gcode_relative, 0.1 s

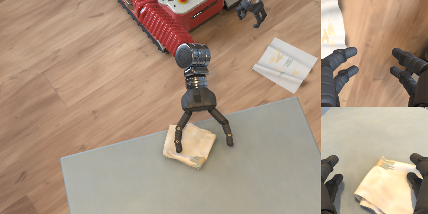R 971 -558 840, 81 -46 -36, -51 -85 -7, 118, tips 19 -67 147, 18 67 147, -18 67 146, -18 -67 147. L 429 130 172, 0 0 -100, -95 -31 0, 57, tips 18 36 147, 18 -37 147, -18 -37 146, -18 37 146. Camera 1357 -884 2164, -37 20 -91, 58 81 -6

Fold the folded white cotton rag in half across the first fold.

T1 G91 G1 X-4.5 Y-1.1 Z-0.1 A0.8 B1.0 C-1.3 S118.5
T2 G91 G1 X0.0 Y0.0 Z0.0 A0.0 B0.0 C0.0 S57.1
